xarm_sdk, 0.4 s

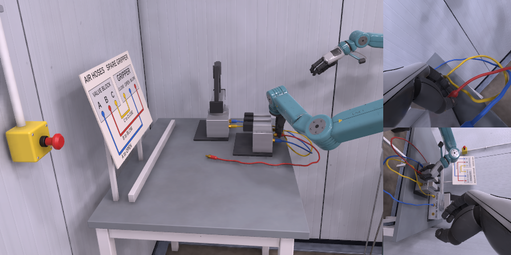R 458 -355 1146, 62 -17 -77, 42 90 14, 26, tips 15 26 124, 21 68 126, 4 67 125. L 541 -64 938, 2 1 -100, -25 97 0, 10, tips 16 -35 124, 21 -59 125, 4 -60 125. Base. Camera 161 1315 1520, 47 -80 -36, -87 -49 -5
right.set_servo_cartesian([458.0, -354.8, 1145.9, 169.7, 38.9, 148.2])
right.set_gripper_position(233)
right.move_thumb(15.1, 26.1, 124.4)
right.move_index(21.2, 67.6, 125.6)
right.move_middle(4.4, 67.3, 125.3)
left.set_servo_cartesian([541.1, -64.3, 938.1, 179.7, 1.3, -165.4])
left.set_gripper_position(85)
left.move_thumb(16.4, -34.9, 123.8)
left.move_index(21.3, -59.2, 124.8)
left.move_middle(3.8, -59.7, 125.2)
base.move(0.0, 0.0, 0.0)

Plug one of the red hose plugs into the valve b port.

right.set_servo_cartesian([458.6, -354.4, 1145.8, 169.7, 38.9, 148.2])
right.move_thumb(15.2, 25.8, 124.3)
right.move_index(21.1, 67.7, 125.6)
right.move_middle(4.5, 67.3, 125.3)
left.set_servo_cartesian([542.9, -63.6, 936.6, 179.6, 1.5, -165.2])
left.set_gripper_position(0)
left.move_thumb(17.5, -50.9, 117.8)
left.move_index(20.3, -46.6, 119.8)
left.move_middle(4.8, -54.7, 123.2)
base.move(0.1, 0.1, 0.0)
